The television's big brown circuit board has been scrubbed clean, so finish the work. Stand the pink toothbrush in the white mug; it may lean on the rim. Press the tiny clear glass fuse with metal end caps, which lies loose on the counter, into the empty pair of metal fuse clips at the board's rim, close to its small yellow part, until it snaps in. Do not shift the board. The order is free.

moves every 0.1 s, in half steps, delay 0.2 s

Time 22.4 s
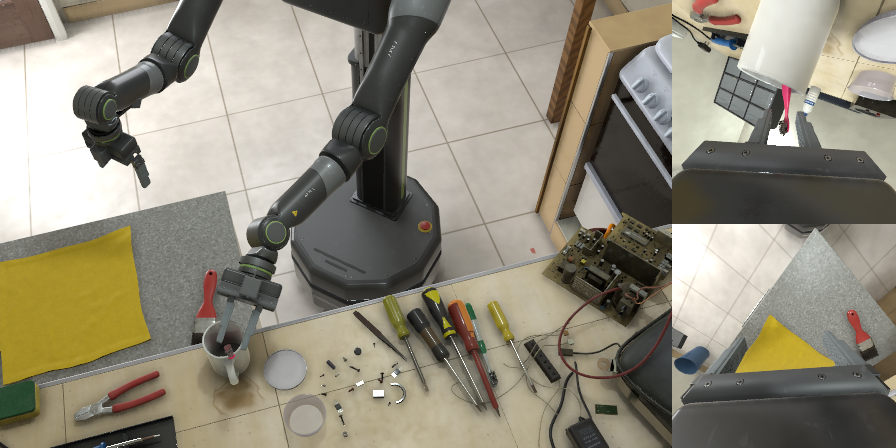C556 R367827509500600500587500450110e394799573 L438816399471530409593530480034e499794508

L509490514
L512484527500500500510
L515474542
L518460555500500500516
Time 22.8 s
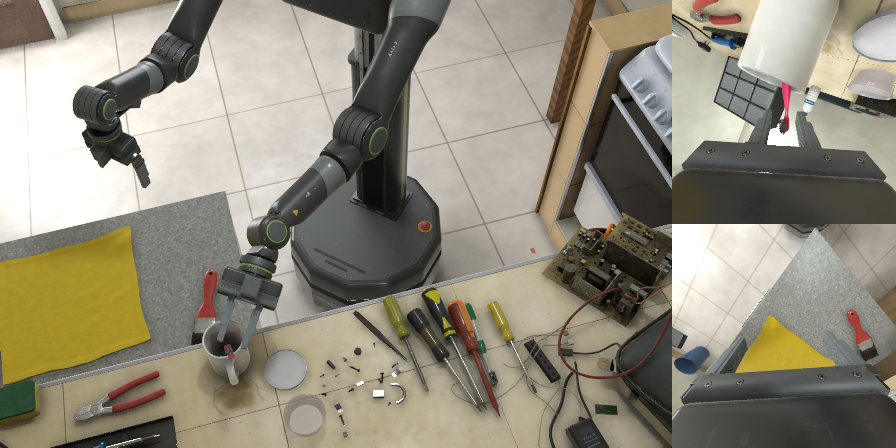C556 R367827509500600500587500450110e394799573 L439815401471530409593530480034e500798510

L519450560
L518448555
L516458540
L509472525
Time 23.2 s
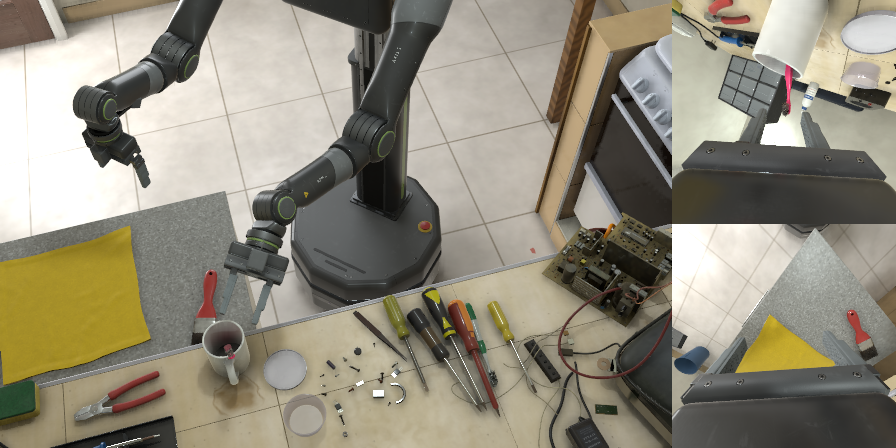C556 R367827509500600500587500450110e394799573 L442806412471530409593530480050e504808518

L504484511
hold
hold
hold
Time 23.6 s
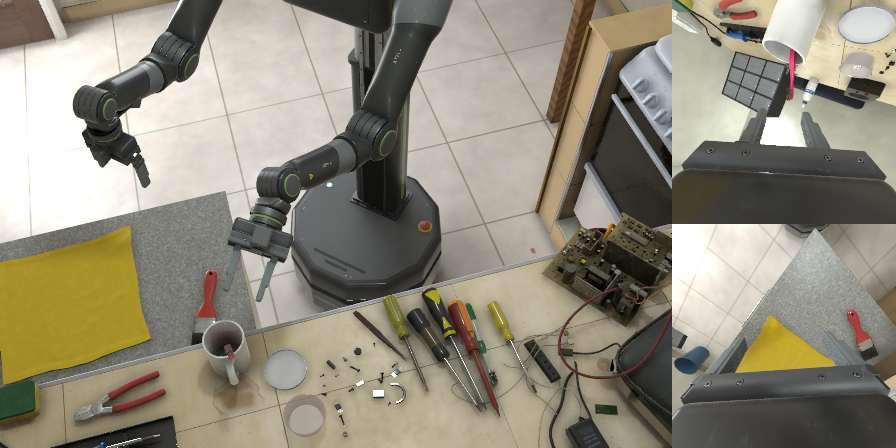C556 R367827509500600500587500450110e394799573 L444801417471530409593529480050e504809520

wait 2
L502500502
L500500502
hold
L502498500
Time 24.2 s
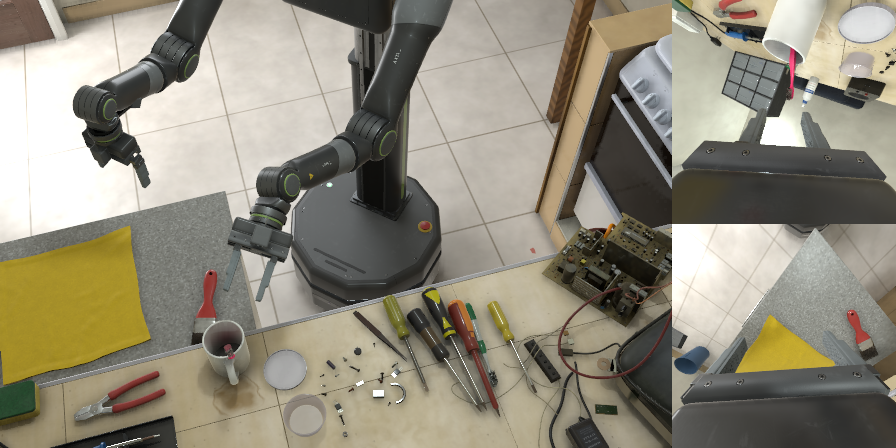C556 R367827509500600500587500450110e394799573 L443801417471530409593530480050e504809520

hold
hold
hold
hold
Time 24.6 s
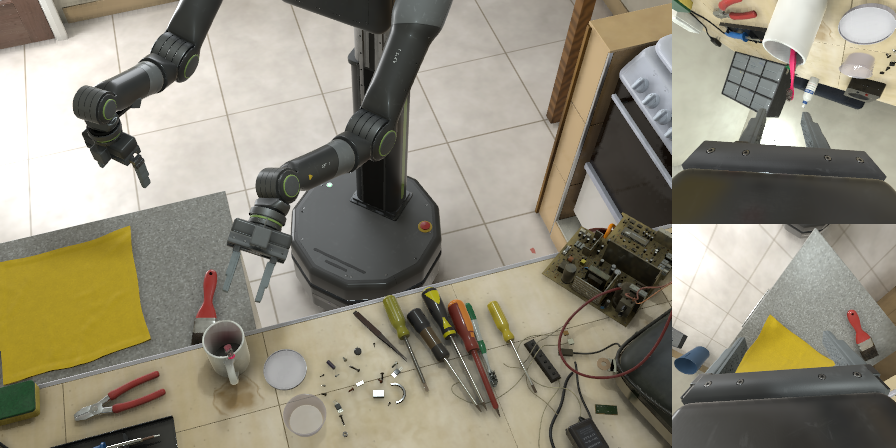C556 R367827509500600500587500450110e394799573 L443801416471530409593530480050e504809520

hold
hold
hold
hold
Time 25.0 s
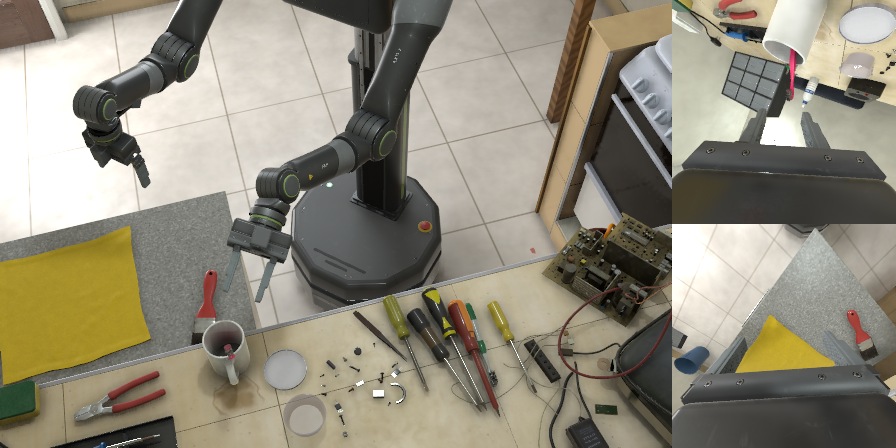C556 R367827509500600500587500450110e394799573 L443801416471530409593530480050e504809520

hold
hold
hold
hold
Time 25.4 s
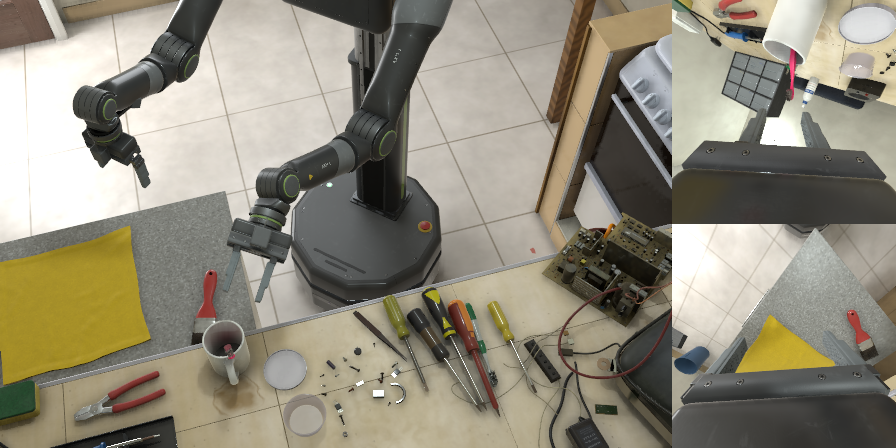C556 R367827509500600500587500450110e394799573 L443801416471530409593530480050e504809520

done
